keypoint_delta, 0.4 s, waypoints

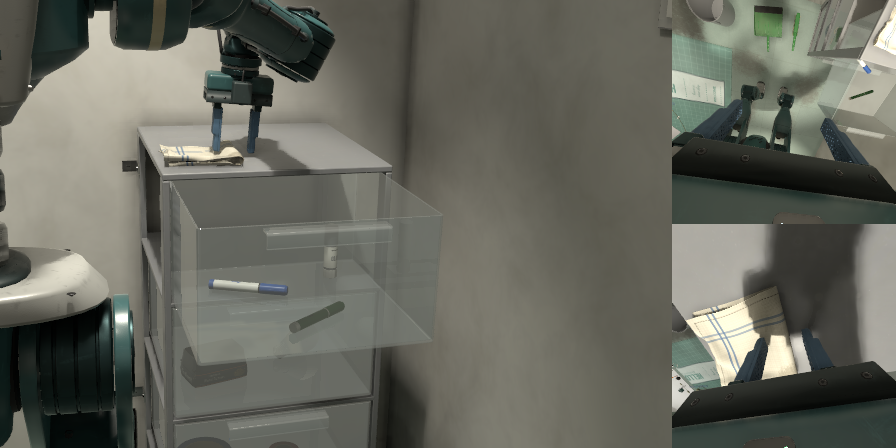R -163 327 1502, -8 100 -2, 96 8 26, 49. L -426 97 1192, 0 100 0, 95 0 31, 110. Camera 564, 1 29 96, 100 -4 0

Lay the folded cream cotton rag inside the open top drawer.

R500508500500501500500501500 L500500500
